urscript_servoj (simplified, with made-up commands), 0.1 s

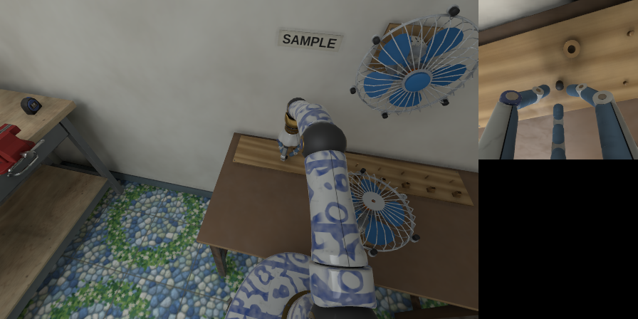R joints -12 67 -3 54 3 59 143, 670 108 804, 0 0 -100, -70 -72 0, 32, tips 0 -24 147, 21 12 146, -20 12 147. Torso joints 529. Base. Camera 14 168 1548, 61 14 -78, 23 -97 0
servoj([-0.2044, 1.1632, -0.0611, 0.9458, 0.0605, 1.0345, 2.4915])
rq_move(198)
set_thumb([0.000, -0.024, 0.147])
set_index([0.021, 0.012, 0.146])
set_middle([-0.020, 0.012, 0.147])
set_torso([0.529])
set_base([0.000, 0.000, 0.0000])

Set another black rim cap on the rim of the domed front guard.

servoj([-0.2033, 1.1604, -0.0612, 0.9571, 0.0611, 1.0217, 2.4893])
set_index([0.020, 0.012, 0.147])
